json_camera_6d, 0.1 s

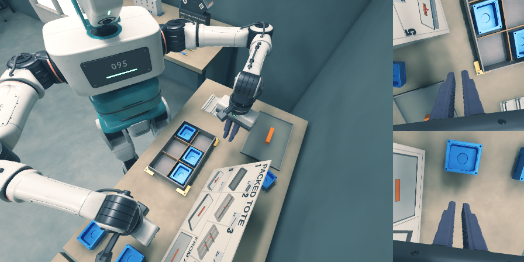R -164 303 583, -4 55 83, -86 -44 25, 13. L 123 21 716, -5 56 83, -79 -53 32, 13. Base. Camera 1629, 4 -56 -83
{"right": {"position": [-0.164, 0.303, 0.583], "rotation": [-0.504, 0.708, -0.494, -0.863, -0.438, 0.253], "gripper": 0.013}, "left": {"position": [0.123, 0.021, 0.716], "rotation": [-0.617, 0.635, -0.465, -0.786, -0.531, 0.317], "gripper": 0.013}, "base": [0.000, 0.000, 0.000]}

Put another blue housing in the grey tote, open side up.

{"right": {"position": [-0.187, 0.342, 0.563], "rotation": [-0.505, 0.705, -0.498, -0.862, -0.438, 0.255], "gripper": 0.013}, "left": {"position": [0.123, 0.021, 0.716], "rotation": [-0.617, 0.636, -0.464, -0.786, -0.532, 0.316], "gripper": 0.013}, "base": [0.000, 0.000, 0.000]}
